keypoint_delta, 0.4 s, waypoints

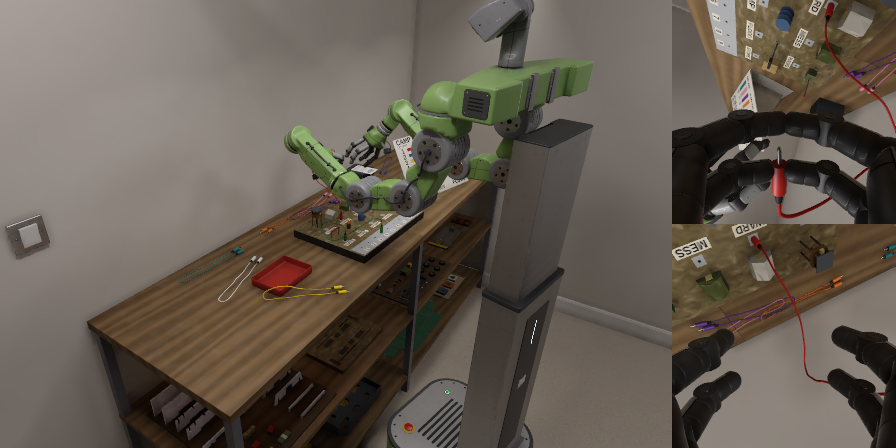R 81 632 1745, -61 78 12, -65 -41 -65, 70, tips 19 -43 147, 18 43 147, -18 42 147, -18 -43 147. L -9 630 1637, 46 64 61, -88 26 39, 0, tips 18 6 132, 18 -5 132, -18 -14 129, -18 8 129. Base. Camera 921, 0 47 89, 100 0 0

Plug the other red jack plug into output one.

R460420477522520445516508460t500499500i500500500m500500500r500500500 L500500499500500501500500501t500490493i500515489m500510495r500490494 B500500500
